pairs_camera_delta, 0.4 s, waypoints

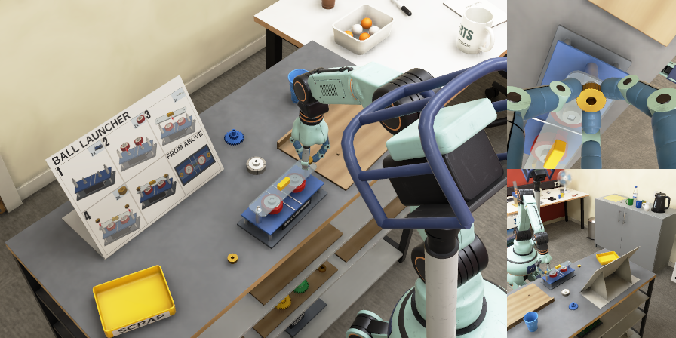R 144 -26 1697, 1 67 74, 72 51 -47, 21, tips 0 -18 145, 15 9 146, -17 9 146. Base. Camera 1367, -2 -67 -75

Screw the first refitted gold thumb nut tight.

position x=+0 y=+0 z=+0 rotation rx=+0.1 ry=+1.8 rz=+2.0 grip=+9 thumb thumb_x=+0 thumb_y=-4 thumb_z=+0 index index_x=+3 index_y=+2 index_z=+0 middle middle_x=-4 middle_y=+1 middle_z=+0 | base forward=+0 left=+0 turn_left=+0.0
